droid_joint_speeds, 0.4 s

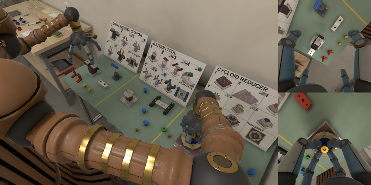R joints 62 96 -117 106 88 -62 -151, 625 -407 95, 1 -1 -100, -97 -23 -1, 34, tips 0 -28 178, 25 0 178, 0 25 178, -25 0 178. L joints -89 -61 99 133 73 -115 126, 449 446 214, 0 0 -100, 0 -100 0, 195, tips 0 110 179, 110 0 179, 0 -110 179, -110 0 179. Torso joints 423. Base. Camera 184 -621 900, 37 57 -73, 81 -59 -6

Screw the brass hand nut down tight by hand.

[0.00, -0.01, 0.00, 0.00, -0.01, 0.00, 0.00, 0.86, 0.000, 0.009, 0.001, 0.003, 0.000, 0.001, 0.000, 0.003, 0.001, -0.005, 0.000, 0.002, 0.00, 0.00, 0.00, 0.00, 0.00, 0.00, 0.00, 0.00, 0.000, 0.000, 0.000, 0.000, 0.000, 0.000, 0.000, 0.000, 0.000, 0.000, 0.000, 0.000, 0.000, 0.000, 0.000, 0.000]
